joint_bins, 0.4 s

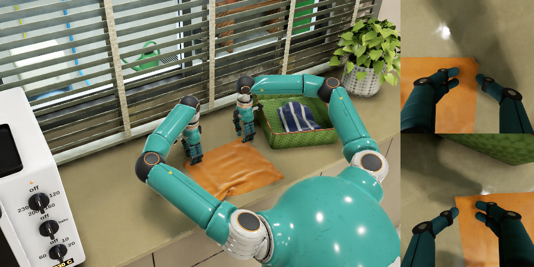R joints 132 54 -92 82 -70 87 55, 575 -115 36, -1 0 -100, -100 1 1, 29, tips 0 -24 146, 12 23 146, -12 22 146. L joints 123 56 -77 85 102 -94 -124, 569 125 36, 0 0 -100, 100 -1 0, 30, tips 0 24 146, 12 -23 147, -12 -23 146. Torso joints 361. Base. Camera -440 664 1055, 68 -39 -62, -51 -86 -1

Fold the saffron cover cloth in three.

122 127 126 131 124 121 130 61 128 128 128 128 128 128 128 128 128 122 127 127 131 123 134 129 61 128 128 128 128 128 128 128 128 128 128 128 128 128
